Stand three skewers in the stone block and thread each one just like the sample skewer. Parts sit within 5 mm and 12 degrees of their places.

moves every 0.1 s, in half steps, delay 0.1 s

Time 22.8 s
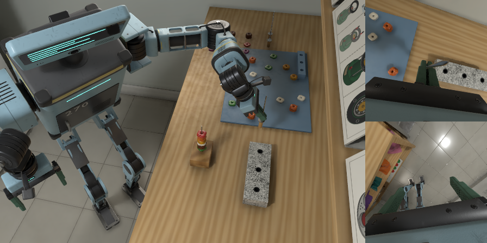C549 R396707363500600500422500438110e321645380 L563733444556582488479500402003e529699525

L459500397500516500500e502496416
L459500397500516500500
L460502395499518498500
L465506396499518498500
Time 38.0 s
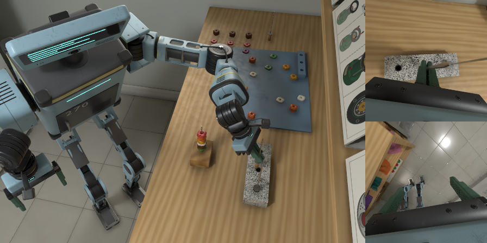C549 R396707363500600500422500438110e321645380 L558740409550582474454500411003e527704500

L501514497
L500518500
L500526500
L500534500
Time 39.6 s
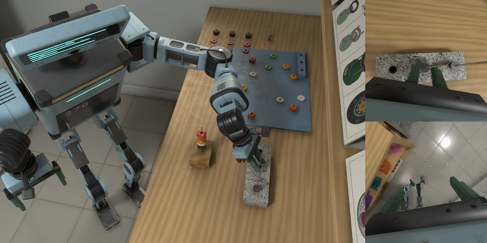C549 R396707363500600500422500438110e321645380 L557748409550582474454500411026e527707501

L476480559500496500500
L481482582500494500500
L489486598500490500500
L499490608500486500500
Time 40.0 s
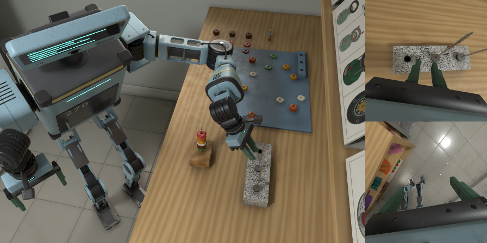C549 R396707363500600500422500438110e321645380 L552744423552582475457500410026e529706516

L504490610501486502500
L506490609501486502500
L508494608500486500500
L512496613500486500500
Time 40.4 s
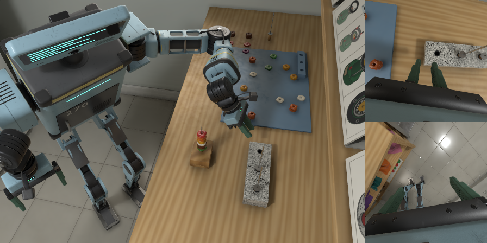C549 R396707363500600500422500438110e321645380 L553742447554582480466500406026e527703538

L514494612503488501500
L516496611503488501500
L517496613500486500500
L517494613500486500500
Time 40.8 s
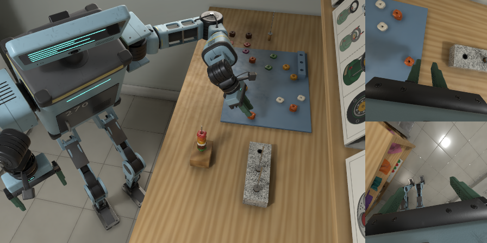C549 R396707363500600500422500438110e321645380 L556741468555582485474500403026e521700554

L516494611500488500500
L519494612500488500500
L518494610501486502500e439482569
L519496609501486502500
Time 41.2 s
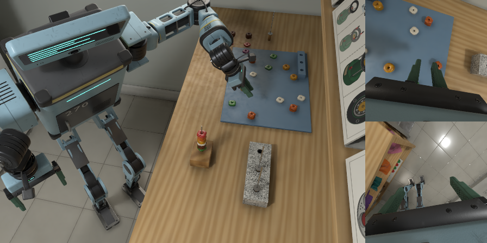C549 R396707363500600500422500438110e321645380 L561740496557582492485500401026e505693577

L522500605500486500500
L524502609500486500500
L526498608500488500500
L525498611502488499500
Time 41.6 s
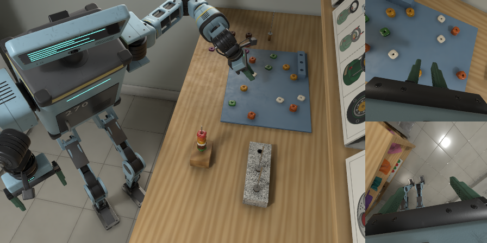C549 R396707363500600500422500438110e321645380 L566739520557582497495500400026e492689588

L524500609502486499500e447494532
L522502605500486500500
L523502607500486500500
L525500611500488500500
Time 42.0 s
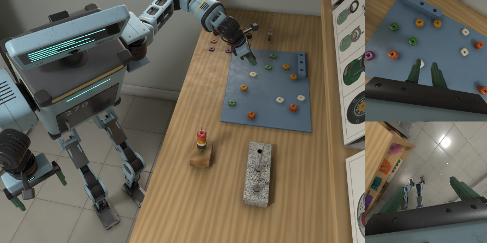C549 R396707363500600500422500438110e321645380 L571740544557582503505500400026e481687593

L528498613500488500500e471500513
L529500611500486500500e481502507
L533502604500486500500e493504504
L534504602502486499500e496506502
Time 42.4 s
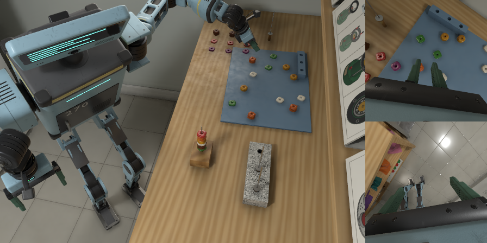C549 R396707363500600500422500438110e321645380 L578740568556582508515500401026e477687595

L531506601502486499500e506508499
L530508604502488499500
L530508604499488498500
L530510595500488500500
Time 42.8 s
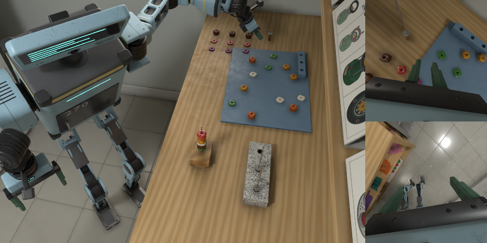C549 R396707363500600500422500438110e321645380 L584741588555582514524500403026e478688595

L534510581502492499500
L533512557502496499500e533520485
L526512534
L517508516
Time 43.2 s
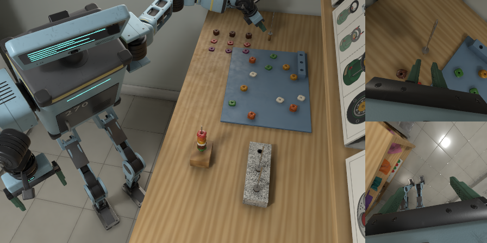C549 R396707363500600500422500438110e321645380 L592744606555582517530500404026e486692592

hold
L502500499
hold
hold
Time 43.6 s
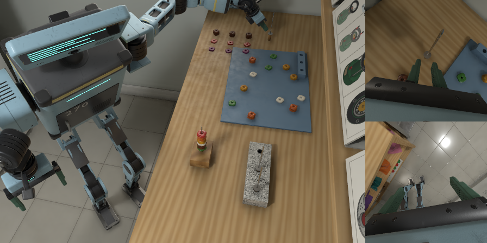C549 R396707363500600500422500438110e321645380 L593744608555582517530500405026e487692591

hold
L507508501
L516514501
L522520500
L524522503
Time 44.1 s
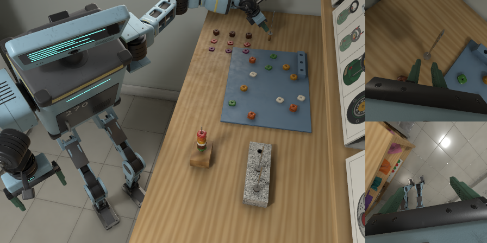C549 R396707363500600500422500438110e321645380 L595746608555582517530500404026e488693590

L528518506
L526516507
L521514505
L516510505
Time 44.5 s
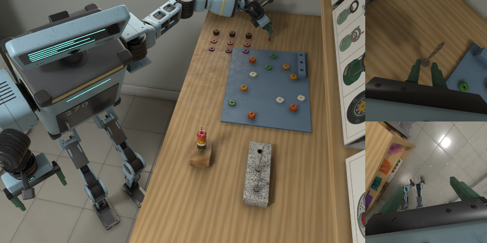C549 R396707363500600500422500438110e321645380 L601751609555582517530500405026e496696585

L512506505
L506502504
L503500501
hold
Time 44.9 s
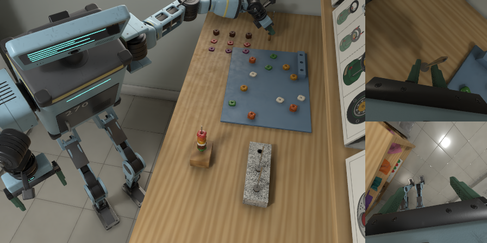C549 R396707363500600500422500438110e321645380 L603752610555582517530500405026e499696583

L500500500500500500474
hold
hold
hold
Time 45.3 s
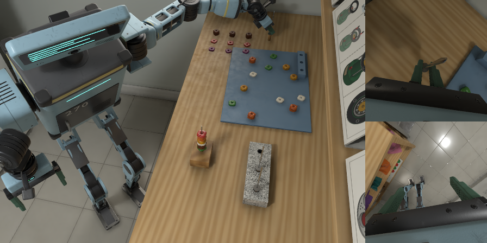C549 R396707363500600500422500438110e321645380 L603752610555582517530500405004e499696583

L499498498
L497484495
L494470488
L487462466500504500500
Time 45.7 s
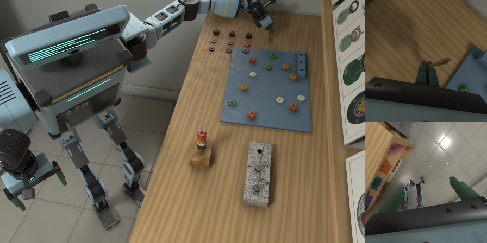C549 R396707363500600500422500438110e321645380 L603749609555582517530500405003e497695584

L482460442500508500500e465490524
L475466421500510500500
L472474404498512501500
L468478397498514501500
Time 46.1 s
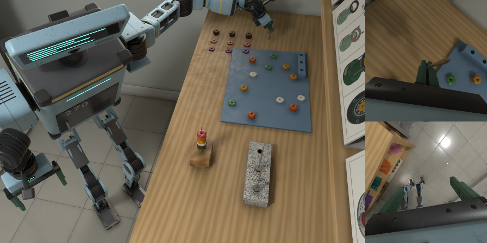C549 R396707363500600500422500438110e321645380 L598741595556582514524500403003e490692589

L466480394498514501500
L466486394500514500500e486494507
L469492395500514500500e493500504
L472492396498514501500e502500499
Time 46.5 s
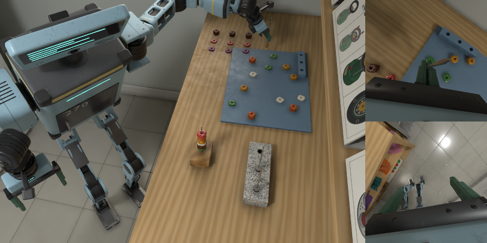C549 R396707363500600500422500438110e321645380 L592738575557582509515501401003e486690591

L472490396498514501500e507498496
L469492395498514501500e511500495
L468494393500514500500e519498488
L469496395501514502500e524502486
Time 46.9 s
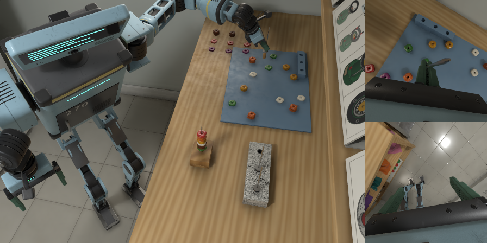C549 R396707363500600500422500438110e321645380 L584735549558582502503500400003e488689590

L472496400501512502500
L473496397498512501500
L473498397498514501500
L470498396500514500500
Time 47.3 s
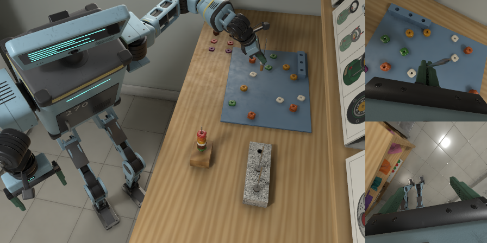C549 R396707363500600500422500438110e321645380 L578735529557582497495500400003e493690587

L471498398500514500500
L472498396500514500500
L473496395500514500500
L473498399500514500500
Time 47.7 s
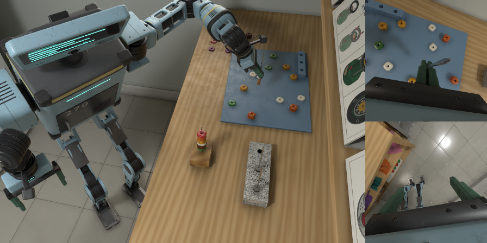C549 R396707363500600500422500438110e321645380 L571734503557582490483500401003e506692576

L474500401498512501500
L473500399498512501500
L472500396500514500500
L472502396500514500500
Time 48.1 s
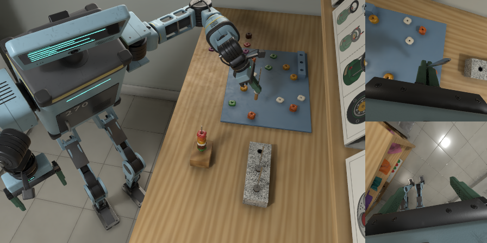C549 R396707363500600500422500438110e321645380 L565734481555582485474500403003e517697562

L471504394500514500500e543514422
L472504396500514500500
L474502396499514498500
L477506402500512500500
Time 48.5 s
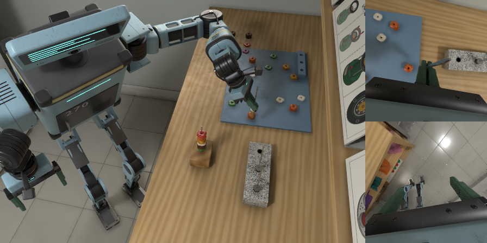C549 R396707363500600500422500438110e321645380 L559734461553582480465500406003e523699548

L481508404500512500500
L488508414499512498500
L492508428499510498500
L498508447500506500500
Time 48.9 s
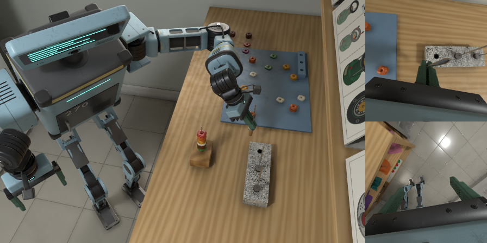C549 R396707363500600500422500438110e321645380 L555736438551582475456500410003e528703527

L502506463
L502504481
hold
hold
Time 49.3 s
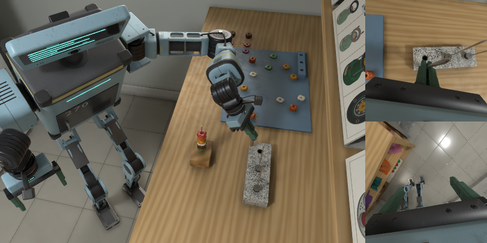C549 R396707363500600500422500438110e321645380 L555737431551582474454500411003e529703522

hold
L518504491
L533510481
L535514480
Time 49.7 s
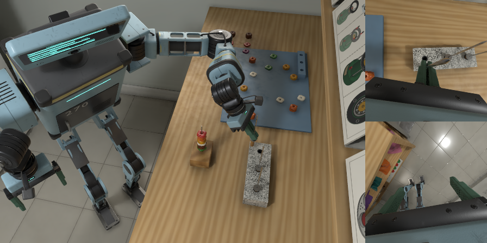C549 R396707363500600500422500438110e321645380 L557738430551582474454500411003e529704520

L529514486
L518512491
L509510495
L504512498
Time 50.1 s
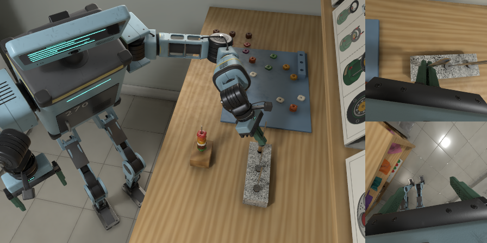C549 R396707363500600500422500438110e321645380 L562741427551582474454500411003e529705518

L502518499
L500524500e499502507
L500536500
L503538496
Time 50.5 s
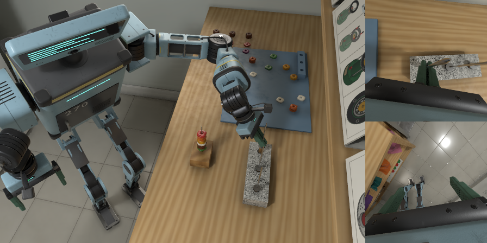C549 R395707363500600500422500438110e321645380 L562745427551582474454500411003e528706519

L501520497498502501500
L499508498
hold
hold
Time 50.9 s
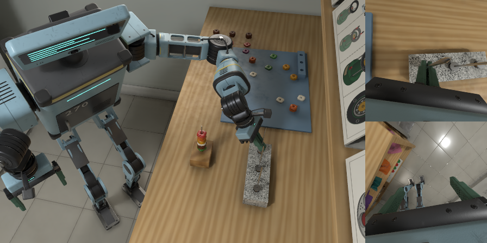C549 R396707363500600500422500438110e321645380 L563749427551582473453500412003e528707519

L501502497500500500523
L501500497
hold
hold
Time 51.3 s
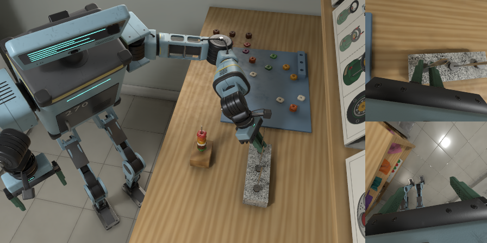C549 R396707363500600500422500438110e321645380 L563749427551582473453500412026e528707519

L498498501
L488494506
L474488515
L464482530500498500500
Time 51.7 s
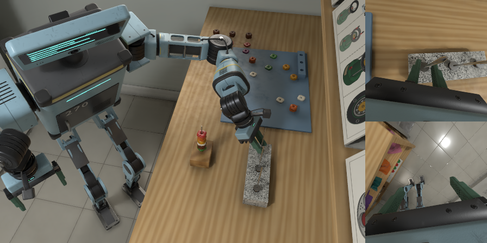C549 R396707363500600500422500438110e321645380 L561748428551582473453500412026e528707520

L456480547500494500522
L455478566500490500500
L458478582501486502500
L465482594501484502500
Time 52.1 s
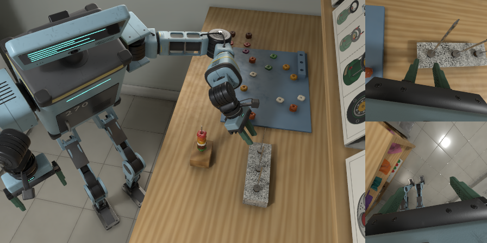C549 R396707363500600500422500438110e321645380 L552743439552582476458500409047e528705532

L470486600501482502500
L476492604501482502500
L481496608500484500500
L487502607502484499500
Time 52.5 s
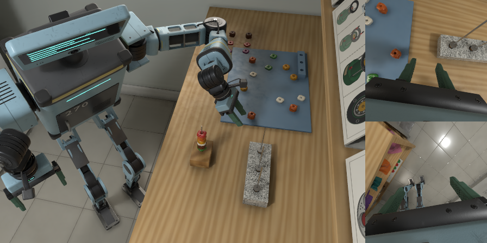C549 R396707363500600500422500438110e321645380 L546740458554582481469499405048e524702545

L492506603503482501500
L495516601501482502500
L498524598501484502500
L496532581501486502500e455482561
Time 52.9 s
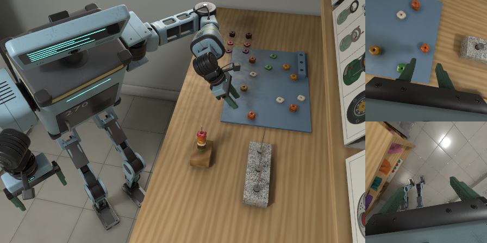C549 R396707363500600500422500438110e321645380 L544742481557582489481500402048e515696565

L497538560500488500500
L501536533
L501532515500496500500
L502518504
